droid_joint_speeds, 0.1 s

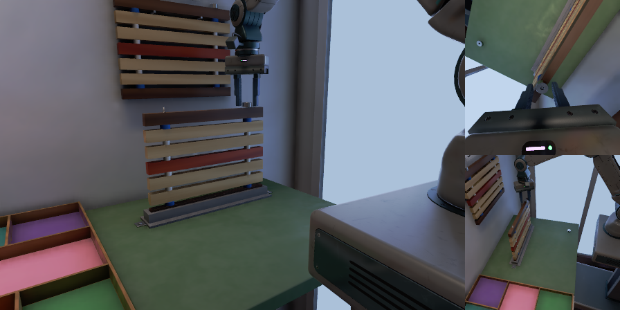R joints -2 35 3 81 -2 64 53, 641 33 278, 0 0 -100, 75 66 0, 38. Torso joints 580. Base. Camera -103 461 315, 87 -45 -21, -46 -89 -1

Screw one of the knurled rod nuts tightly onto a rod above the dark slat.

[0.00, 0.00, 0.00, 0.00, 0.00, 0.00, 0.00, 1.00, 0.000, 0.000, 0.000, 0.00]
